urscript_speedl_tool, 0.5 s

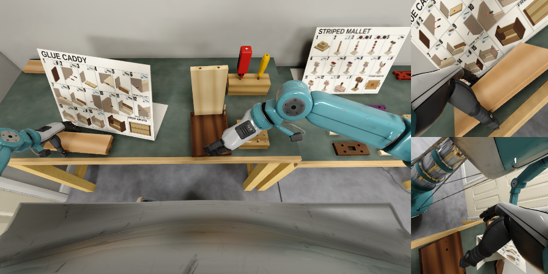R 60 478 241, -24 91 34, -82 0 -57, 96, tips 15 -12 123, 21 106 124, 4 106 125. L -543 643 322, 0 100 0, -9 0 -100, 96, tips 15 10 124, 21 -104 125, 4 -105 125. Base. Head 0 62. Camera 1475, 0 88 47, 100 0 0

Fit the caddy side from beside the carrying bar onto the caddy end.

speedl(in_tool([0.000, 0.000, 0.000, 0.00, 0.00, 0.00]), a=5) # right
rq_move(0) # right
set_thumb([0.000, 0.000, 0.000]) # right
set_index([0.000, 0.000, 0.000]) # right
set_middle([0.000, 0.000, 0.000]) # right
speedl(in_tool([-0.001, 0.000, 0.002, 0.00, 0.00, 0.00]), a=5) # left
rq_move(26) # left
set_thumb([0.000, -0.015, 0.002]) # left
set_index([0.000, 0.016, 0.002]) # left
set_middle([0.000, 0.010, 0.000]) # left
set_base([0.000, 0.000, 0.000])
set_head([0.00, 0.00])
